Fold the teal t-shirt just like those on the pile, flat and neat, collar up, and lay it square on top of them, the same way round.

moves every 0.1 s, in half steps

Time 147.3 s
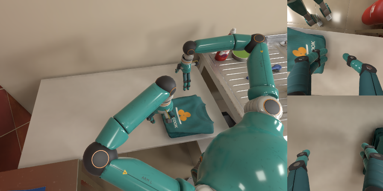C553 R559689425500600500527500404126t500425646i512574646m488573646e633620415 L518666340500600500402499478038t500528646i512473647m488473647e469618284

R497494506
hold
R500500500
L502500500500502500500t500502500i500498500m500498500
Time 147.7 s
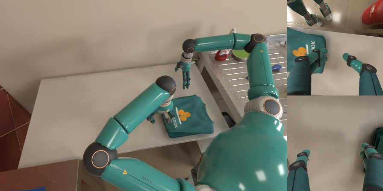C553 R559689425500600500527500404126t500425646i512574646m488573646e632620415 L518666340500600500402500478039t500528646i512473647m488473647e469618284

R502502500 L506500503500508500500
L513500507500514500500t500503500i500496500m500497500
R502504498 L517500506500518502500t500503500m500497500
L521500506500520502500t500503500i500497500m500497500
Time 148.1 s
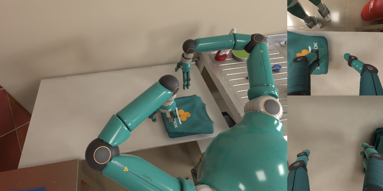C553 R559689425500600500527500404126t500425646i512574646m488573646e632620415 L521666341499600500401499489045t500532646i512469647m488470647e470618287

R502502498 L521500506500520500500t500503500i500497500m500496500
L521500508500520500500t500503500i500497500
R500502498 L521500508500522502500t500504500i500495500m500496500
R500504498 L523500508500524502500
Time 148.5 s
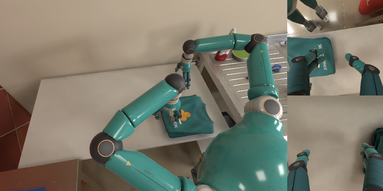C553 R559690425500600500527500404126t500425646i512574646m488573646e633620415 L525666343498600500400498506053t500535646i512465647m488466647e473618291

R502504496 L525500508500524500500t500505500i500495500m500495500
L527500507502524500500e512494517
R502502496 L527500507502526502500t500506500i500494500m500493500
R502504496 L531500507500528502500t500504500i500497500m500496500
